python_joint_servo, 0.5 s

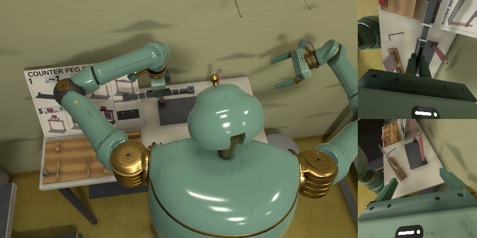R joints 77 51 -70 70 -78 94 71, 544 -237 230, -4 82 -57, 100 5 0, 110. L joints 94 50 -80 118 136 -123 32, 413 210 247, -1 1 -100, 98 19 0, 10. Torso joints 355. Base. Camera -277 90 1232, 51 3 -86, 6 -100 0
right.servo_j([1.343, 0.883, -1.214, 1.226, -1.354, 1.648, 1.235])
right.gripper.move(0.110)
left.servo_j([1.646, 0.872, -1.393, 2.062, 2.366, -2.138, 0.554])
left.gripper.move(0.010)
torso.move(0.355)
base.move(0.000, 0.000, 0.000)

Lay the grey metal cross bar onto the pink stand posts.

right.servo_j([1.342, 0.883, -1.214, 1.225, -1.354, 1.648, 1.234])
left.servo_j([1.685, 0.583, -1.419, 1.777, 2.348, -2.135, 0.558])
left.gripper.move(0.000)
